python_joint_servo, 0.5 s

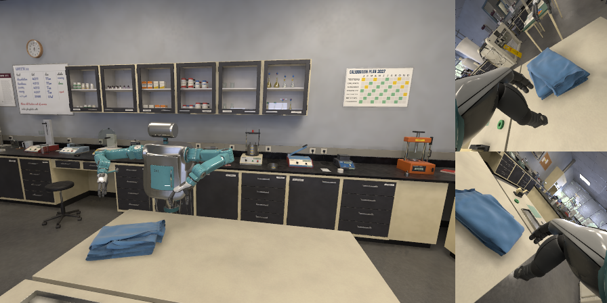R joints 68 78 -70 130 61 -45 29, 442 -241 244, 16 10 -98, 83 52 19, 75, tips 15 2 124, 21 92 126, 4 92 126. L joints 121 71 -125 101 -54 48 132, 467 315 257, 3 -5 -100, -49 87 -5, 69, tips 15 -5 125, 21 -90 126, 4 -89 125. Torso joints 357. Base. Camera 1535 862 778, -96 -23 -18, -24 97 1
right.servo_j([1.189, 1.355, -1.215, 2.277, 1.059, -0.780, 0.508])
right.gripper.move(0.075)
right.move_thumb(0.015, 0.002, 0.124)
right.move_index(0.021, 0.092, 0.126)
right.move_middle(0.004, 0.092, 0.126)
left.servo_j([2.118, 1.248, -2.173, 1.760, -0.951, 0.845, 2.302])
left.gripper.move(0.069)
left.move_thumb(0.015, -0.005, 0.125)
left.move_index(0.021, -0.090, 0.126)
left.move_middle(0.004, -0.089, 0.125)
torso.move(0.357)
base.move(0.000, 0.000, 0.000)

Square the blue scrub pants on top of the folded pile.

right.servo_j([1.216, 1.398, -1.188, 2.296, 1.127, -0.799, 0.483])
right.gripper.move(0.096)
right.move_thumb(0.015, -0.013, 0.123)
right.move_index(0.021, 0.106, 0.125)
right.move_middle(0.004, 0.106, 0.126)
left.servo_j([2.159, 1.389, -2.146, 1.866, -1.052, 0.878, 2.410])
left.gripper.move(0.096)
left.move_thumb(0.015, 0.013, 0.123)
left.move_index(0.021, -0.106, 0.125)
left.move_middle(0.004, -0.106, 0.125)
